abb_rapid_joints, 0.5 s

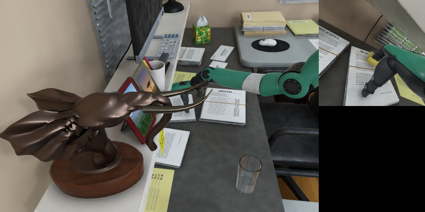R joints -54 26 52 31 -33 -40, 446 638 52, 7 23 -97, 25 94 24, 119, tips 21 -14 152, 30 130 153, 6 132 154. Camera -570 486 844, 77 18 -61, 16 -98 -8
MoveAbsJ [-53.7,26.3,52.4,30.7,-33.3,-40.5], vmax, fine, tool0;
g_MoveTo 119.0;
Set_thumb [21.3,-13.5,151.9];
Set_index [30.0,129.7,153.4];
Set_middle [5.7,131.5,154.0];

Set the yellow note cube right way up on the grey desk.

MoveAbsJ [-53.7,26.5,51.9,30.3,-33.7,-40.1], vmax, fine, tool0;
Set_thumb [31.8,-14.9,152.0];
Set_index [32.0,140.4,149.0];
Set_middle [6.7,143.6,151.4];
